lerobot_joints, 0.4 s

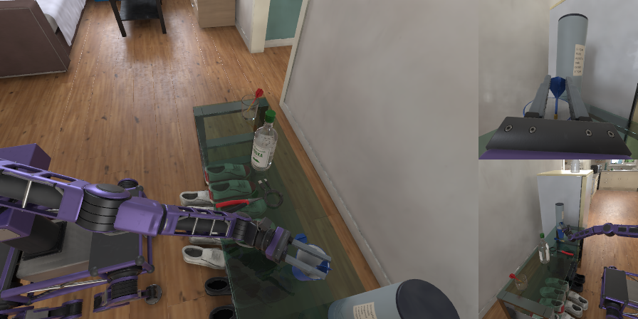R joints 28 99 39 32 -2 -61 144, 808 -368 163, 68 -69 25, -71 -71 -4, 30. Torso joints 56. Camera 554 -433 753, 19 57 -80, 97 -25 4
{"j1.pos": 28.4, "j2.pos": 99.1, "j3.pos": 39.0, "j4.pos": 32.2, "j5.pos": -1.6, "j6.pos": -61.4, "j7.pos": 143.8, "grip.pos": 37, "t1.pos": 55.8}

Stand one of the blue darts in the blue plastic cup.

{"j1.pos": 27.0, "j2.pos": 101.7, "j3.pos": 38.8, "j4.pos": 28.2, "j5.pos": -1.8, "j6.pos": -60.2, "j7.pos": 144.6, "grip.pos": 22, "t1.pos": 55.9}
